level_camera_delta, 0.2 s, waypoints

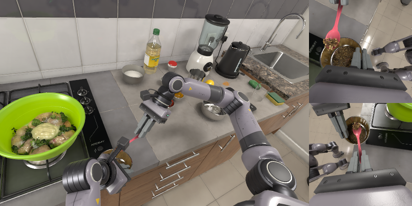R 33 490 362, -41 79 -46, -73 2 68, 11. L 2 538 242, 43 80 43, 69 2 -72, 8. Camera 624, 12 68 72, 99 -17 0

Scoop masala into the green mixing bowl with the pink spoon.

R466475520499511503489 L500500500500500500492
